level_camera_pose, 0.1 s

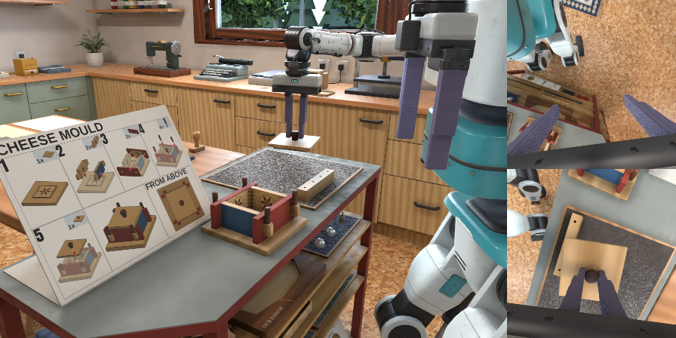R 120 303 1130, 1 100 1, -93 0 37, 25. L 228 157 537, 0 100 0, -8 0 -100, 128. Base. Camera 462, 0 34 94, 100 0 0
R530576533501600501407500537025 L557539384500600500492500400128 B500500500

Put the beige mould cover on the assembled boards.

R525576521500600500408500540000
